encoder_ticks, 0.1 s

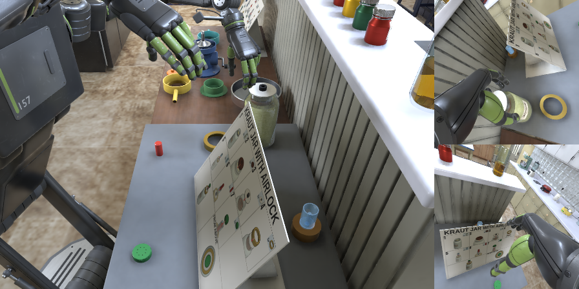R joints 124 14 -83 109 -99 100 -66, 416 35 1258, 17 18 -97, 95 -30 11, 96, tips 15 -12 123, 21 106 124, 4 106 125, -13 107 122, -28 104 102. L joints 74 83 -70 101 105 -60 -28, 453 386 1044, 0 0 -100, -75 66 0, 69, tips 15 -5 124, 24 -89 125, 6 -89 126, -10 -40 66, -21 -39 59. Torso joints 474. Base. Camera 666 -490 1540, -23 73 -64, 95 31 0
3454,2207,1103,3283,919,3182,1294,96,15,-12,123,21,106,124,4,106,125,-13,107,122,-28,104,102,2885,2993,1247,3194,3246,1365,1726,69,15,-5,124,24,-89,125,6,-89,126,-10,-40,66,-21,-39,59,474,0,0,2048

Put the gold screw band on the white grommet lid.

3466,2224,1067,3345,903,3177,1427,96,15,-12,123,21,106,124,4,106,125,-13,107,122,-28,104,102,2870,3016,1242,3233,3268,1373,1697,77,15,0,124,24,-93,125,6,-93,126,-10,-40,66,-21,-39,59,473,0,0,2048
